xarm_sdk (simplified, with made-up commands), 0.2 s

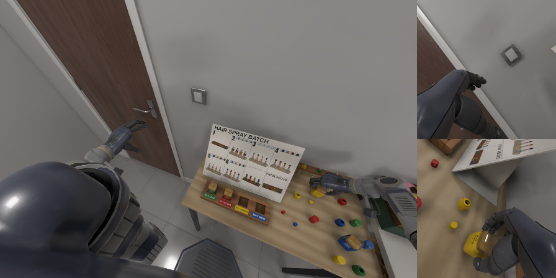R 573 -371 54, 18 -4 -98, 21 98 0, 53, tips 15 13 124, 24 81 125, 6 81 125, -10 40 66, -22 39 60. L 365 452 293, 71 1 -71, -71 -1 -71, 96, tips 15 12 123, 21 -106 124, 4 -106 125, -13 -107 122, -28 -104 102. Base. Camera 106 30 731, 62 26 -74, 39 -92 0
right.set_servo_cartesian([573.3, -370.5, 54.0, -179.9, 10.4, 167.9])
right.set_gripper_position(467)
right.move_thumb(14.9, 13.1, 124.4)
right.move_index(23.7, 81.0, 125.3)
right.move_middle(6.1, 80.8, 124.9)
right.move_ring(-9.8, 40.2, 65.9)
right.move_little(-21.5, 39.2, 59.6)
left.set_servo_cartesian([364.9, 451.6, 292.9, -134.9, 0.1, -89.4])
left.set_gripper_position(850)
left.move_thumb(15.1, 12.0, 123.1)
left.move_index(21.1, -105.7, 124.2)
left.move_middle(4.0, -106.2, 125.3)
left.move_ring(-12.5, -106.9, 121.5)
left.move_little(-28.1, -104.4, 102.2)
base.move(0.0, 0.0, 0.0)

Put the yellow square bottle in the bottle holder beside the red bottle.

right.set_servo_cartesian([574.9, -370.8, 52.6, -179.8, 10.4, 167.9])
right.set_gripper_position(298)
right.move_thumb(14.9, 24.2, 124.4)
right.move_index(23.7, 70.4, 125.3)
right.move_middle(6.1, 70.2, 124.9)
right.move_ring(-9.9, 40.5, 65.6)
right.move_little(-21.4, 39.3, 59.7)
left.set_servo_cartesian([364.9, 451.6, 293.0, -134.9, 0.1, -89.4])
base.move(-0.1, -0.1, 0.0)
